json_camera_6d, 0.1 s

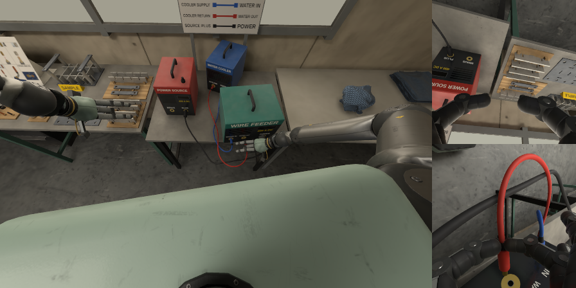R 180 38 865, -64 27 72, -77 -24 -59, 2, tips 0 -13 129, 23 77 145, 0 8 131, -23 78 146. L -440 -116 563, -7 -6 100, -99 13 -6, 30, tips 0 25 129, 23 -103 129, 0 -23 130, -23 -102 129. Base. Camera 843, 0 -44 -90
{"right": {"position": [0.180, 0.038, 0.865], "rotation": [-0.014, 0.931, -0.365, -0.766, -0.244, -0.594], "gripper": 0.002, "thumb": [0.000, -0.013, 0.129], "index": [0.023, 0.077, 0.145], "middle": [0.000, 0.008, 0.131], "ring": [-0.023, 0.078, 0.146]}, "left": {"position": [-0.440, -0.116, 0.563], "rotation": [0.131, 0.989, 0.064, -0.989, 0.135, -0.064], "gripper": 0.030, "thumb": [0.000, 0.025, 0.129], "index": [0.023, -0.103, 0.129], "middle": [0.000, -0.023, 0.130], "ring": [-0.023, -0.102, 0.129]}, "base": [0.000, 0.000, 0.000]}

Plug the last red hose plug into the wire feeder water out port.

{"right": {"position": [0.178, 0.035, 0.867], "rotation": [-0.014, 0.934, -0.357, -0.767, -0.239, -0.596], "gripper": 0.000, "thumb": [0.000, -0.002, 0.123], "index": [0.023, 0.077, 0.146], "middle": [0.000, -0.008, 0.121], "ring": [-0.023, 0.077, 0.146]}, "left": {"position": [-0.440, -0.116, 0.563], "rotation": [0.131, 0.989, 0.064, -0.989, 0.135, -0.063], "gripper": 0.030, "thumb": [0.000, 0.025, 0.129], "index": [0.023, -0.103, 0.129], "middle": [0.000, -0.023, 0.131], "ring": [-0.023, -0.102, 0.129]}, "base": [0.000, 0.000, 0.000]}
